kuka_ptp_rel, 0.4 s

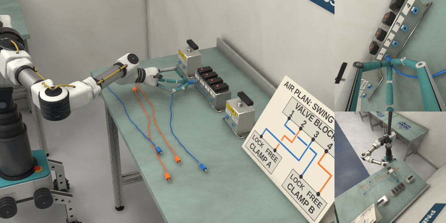R joints 84 78 -75 112 -147 39 60, 749 -373 927, 93 1 -36, -36 0 -93, 2, tips 0 -4 197, 8 3 199, -9 3 199. Torso joints 219. Base. Camera 63 -1983 1947, 29 78 -56, 93 -36 -1

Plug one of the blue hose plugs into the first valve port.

PTP_REL {A1 1.92, A2 -1.85, A3 -1.67, A4 -2.73, A5 0.97, A6 -0.54, A7 -1.08}
GRIP(0.0)
